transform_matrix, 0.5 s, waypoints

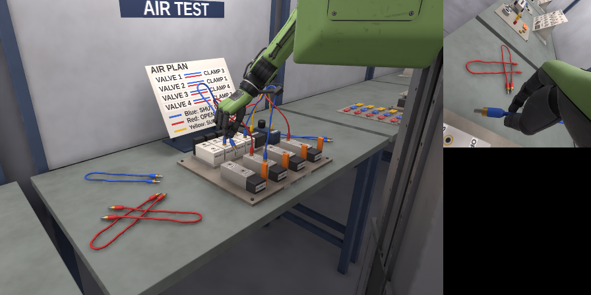R 333 -363 1031, 18 -3 -98, 60 79 9, 0, tips 20 38 125, 21 57 126, 6 33 91, -11 45 113. Base. Camera 99 489 1361, 26 -88 -39, -96 -29 0
matrix: -0.777 0.603 0.180 0.333 0.609 0.793 -0.025 -0.363 -0.158 0.090 -0.983 1.031; gripper: 0.000; thumb: 0.020 0.038 0.125; index: 0.021 0.057 0.126; middle: 0.006 0.033 0.091; ring: -0.011 0.045 0.113
base: 0.000 0.000 0.000

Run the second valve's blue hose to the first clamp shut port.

matrix: -0.802 0.471 0.367 0.315 0.498 0.867 -0.023 -0.364 -0.329 0.165 -0.930 1.014; thumb: 0.019 0.041 0.124; index: 0.021 0.055 0.125; ring: -0.011 0.044 0.113
